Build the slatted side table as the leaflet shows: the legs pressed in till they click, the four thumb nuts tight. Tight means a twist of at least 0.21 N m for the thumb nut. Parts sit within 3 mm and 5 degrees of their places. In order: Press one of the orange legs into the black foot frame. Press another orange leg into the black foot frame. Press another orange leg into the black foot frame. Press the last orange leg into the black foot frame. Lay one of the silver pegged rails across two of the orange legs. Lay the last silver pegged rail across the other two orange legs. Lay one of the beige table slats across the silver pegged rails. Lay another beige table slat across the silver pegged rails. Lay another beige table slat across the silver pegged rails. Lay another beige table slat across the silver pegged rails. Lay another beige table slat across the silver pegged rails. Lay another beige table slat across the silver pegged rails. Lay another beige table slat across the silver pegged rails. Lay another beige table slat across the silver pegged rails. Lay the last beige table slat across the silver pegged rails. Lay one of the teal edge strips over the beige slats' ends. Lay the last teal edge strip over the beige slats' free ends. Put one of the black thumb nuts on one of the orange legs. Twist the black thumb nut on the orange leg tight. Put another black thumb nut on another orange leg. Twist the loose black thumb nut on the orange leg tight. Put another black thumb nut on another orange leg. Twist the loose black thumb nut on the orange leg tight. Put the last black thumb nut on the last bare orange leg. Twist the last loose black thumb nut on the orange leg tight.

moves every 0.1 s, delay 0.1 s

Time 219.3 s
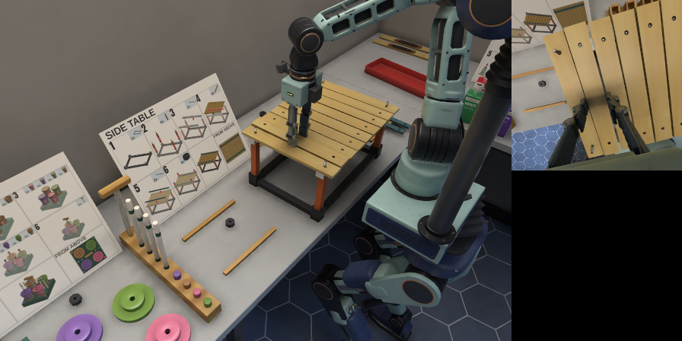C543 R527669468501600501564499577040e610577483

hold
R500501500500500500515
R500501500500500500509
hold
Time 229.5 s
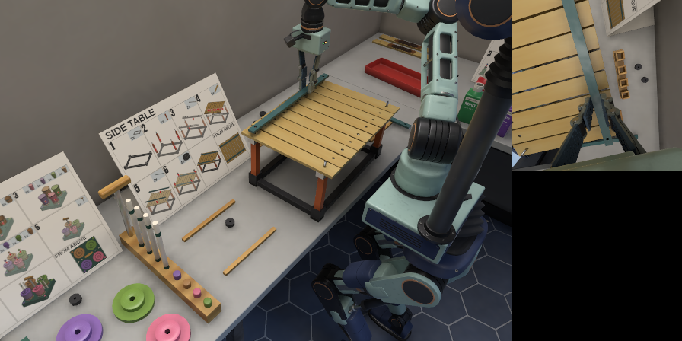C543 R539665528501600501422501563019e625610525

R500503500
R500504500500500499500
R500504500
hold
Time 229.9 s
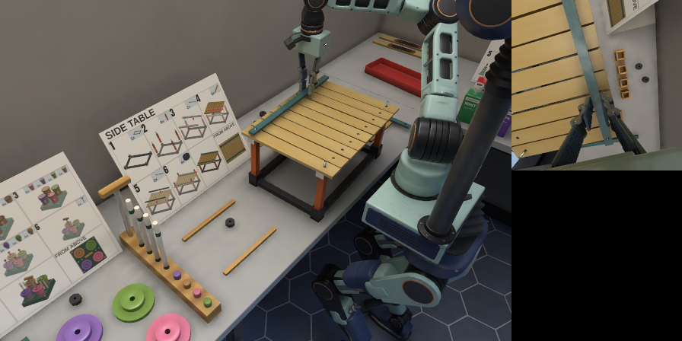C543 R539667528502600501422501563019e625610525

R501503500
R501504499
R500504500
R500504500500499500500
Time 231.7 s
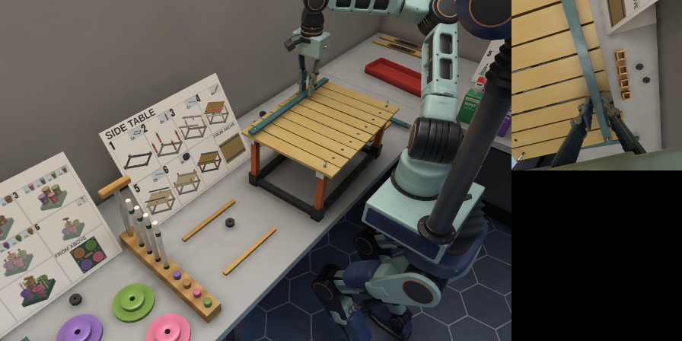C543 R539668528501600500422501563019e625610525

R500501500
R500502500501500500500
R500502500
R500502500501500500500
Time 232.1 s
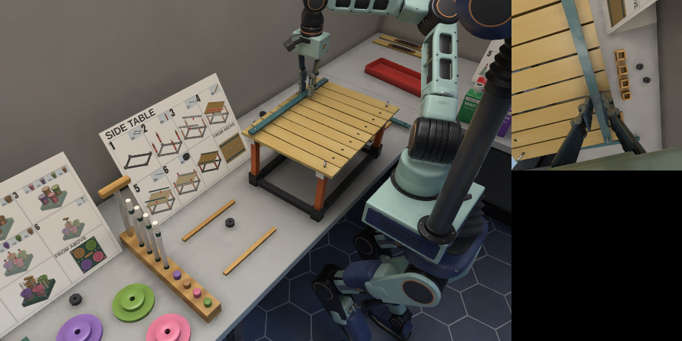C543 R539669528502600501422501563019e625610525

R500501500500500500500
hold
hold
R500501500500500500515
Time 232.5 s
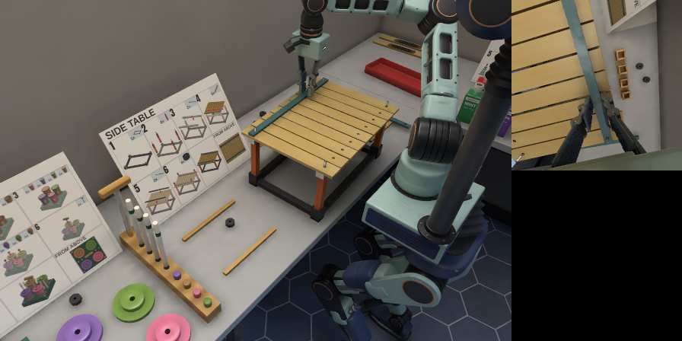C543 R539669528502600501422501563019e625610525

R500500500500500500513
R500500500
hold
R500498501
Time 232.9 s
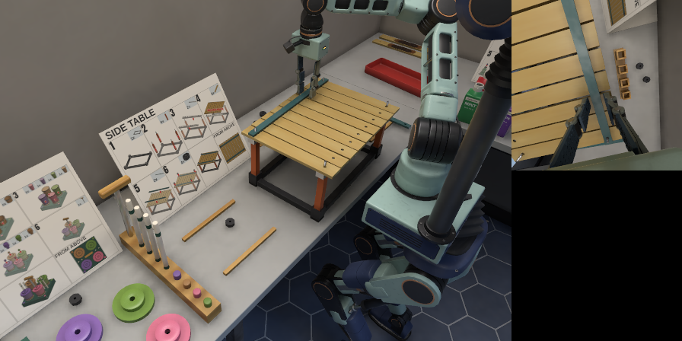C543 R539669528502600502422501563032e625610525

R501489501
R505481502500503500500
R514479507500509500500
R526481513499515500504e521494490
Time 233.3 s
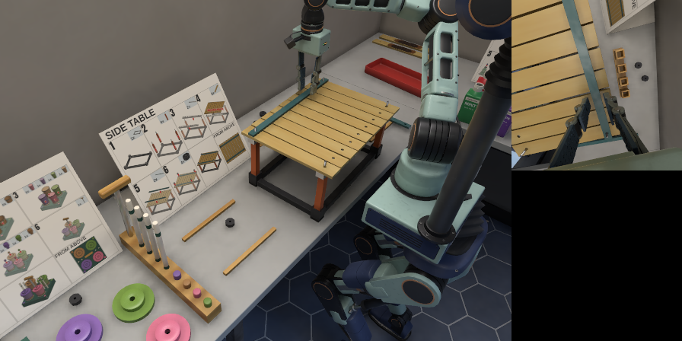C543 R540665529502600502423501564032e626608524

R538488519499522500500e532496488
R545494522500527500500e537496485
R548498523500529500500e538497482
R548500523500528500500e535498481
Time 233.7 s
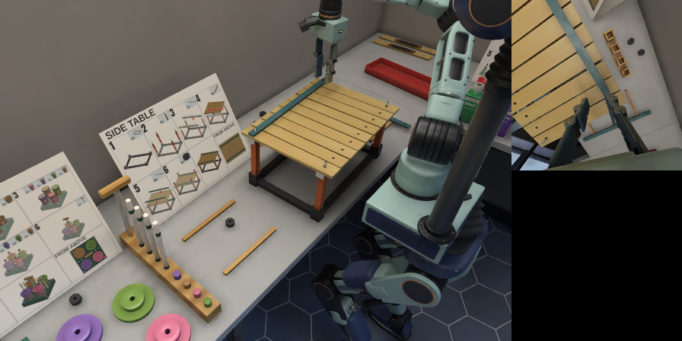C543 R555659537502600500447501585036e638606518

R548502523500528500500e532498480
R547503523500528500500e528498481
R547504524500529499500e526499481
R547506523500528499500
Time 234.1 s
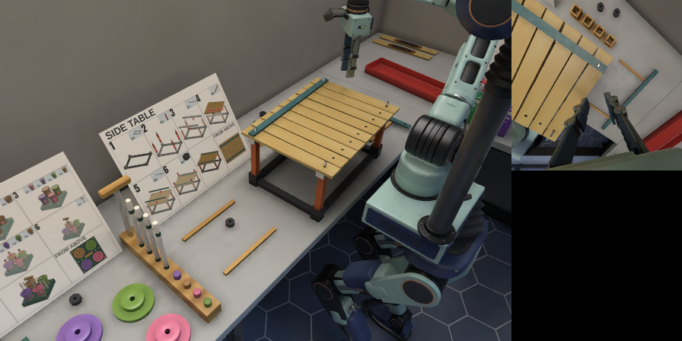C543 R578660548501600499492501600036e656605508

R548509523500528500500
R547512523500528500500
R545517522500527500500e517505487
R542521521501525499500e516507490
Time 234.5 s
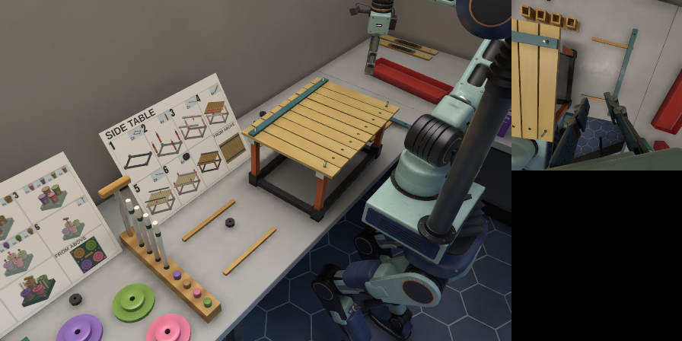C543 R596663557500600498530502595036e663605502

R540528520501523499500e515508492
R534534516501520500500e514510495
R526543513501516500500e513514499
R517548508501510500500e511516502
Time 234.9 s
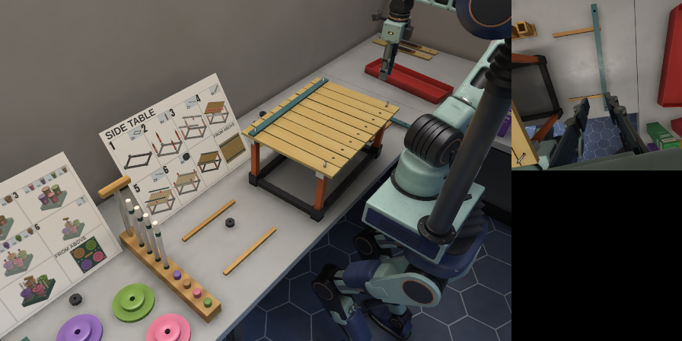C543 R615678567500600499563501577036e671611499

R507550503500505500500e509517506
R502549500e508518508
R500545500e506517508
R499535500e504514506
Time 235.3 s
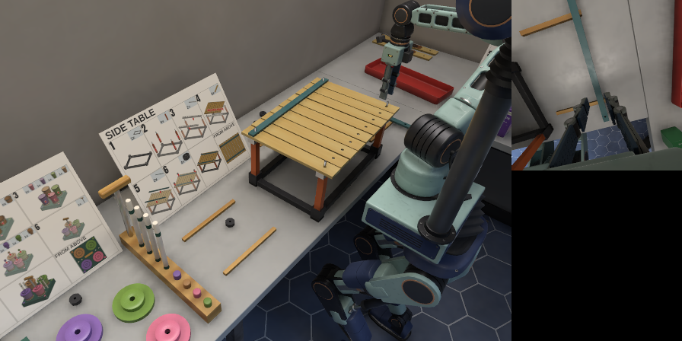C543 R618697568500600498569502573036e674617501

R500525500e503510504
R500515499e503506502
R500509499e502504501
R500506500
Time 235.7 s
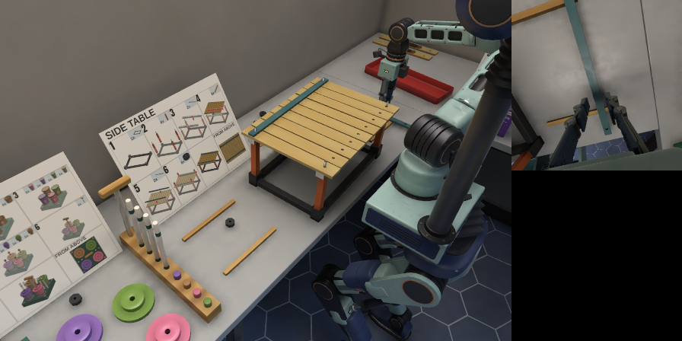C543 R618709568500600499569501573036e676622503

hold
hold
hold
hold
hold
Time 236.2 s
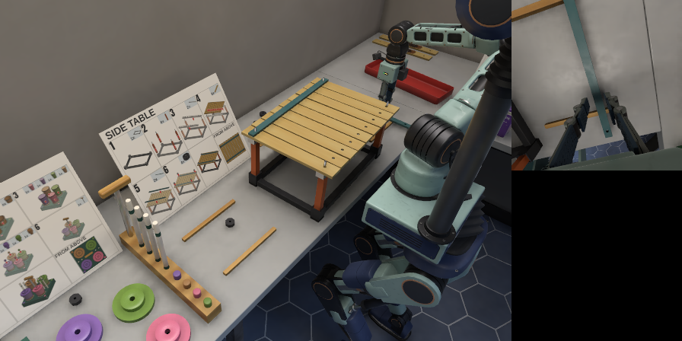C543 R618710568500600499569501573036e676623504

R499505501501499500500
R499510502
R499511501
R500508500
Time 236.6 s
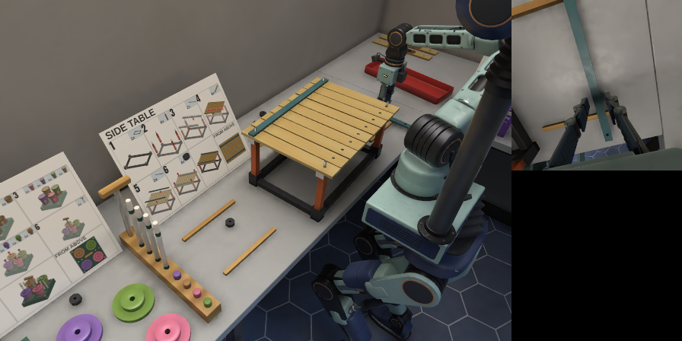C543 R618713568500600499568500573036e676624504

R500506500
R500504500501500500500
R500502500
hold
